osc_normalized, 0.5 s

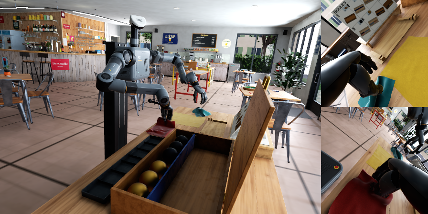R 405 -182 46, 0 5 -100, 2 100 5, 0, tips 17 42 121, 24 57 124, 6 57 124, -13 52 121. L 559 180 123, 0 0 -100, -93 37 0, 44, tips 17 -16 123, 26 -77 125, 6 -77 125, -15 -77 121. Base. Camera 849 -1445 495, -35 90 -26, 93 37 6

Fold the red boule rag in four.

[0.005, -0.125, 0.092, 0.109, -0.004, -0.002, 1.00, -0.001, 0.007, -0.004, 0.000, -0.008, -0.004, 0.000, -0.006, -0.003, 0.001, -0.009, 0.001, 0.000, 0.000, 0.000, 0.000, 0.000, 0.000, 0.09, 0.000, 0.000, 0.000, 0.000, 0.000, 0.000, 0.000, 0.000, 0.000, 0.000, 0.000, 0.000, 0.000, 0.000, 0.000]
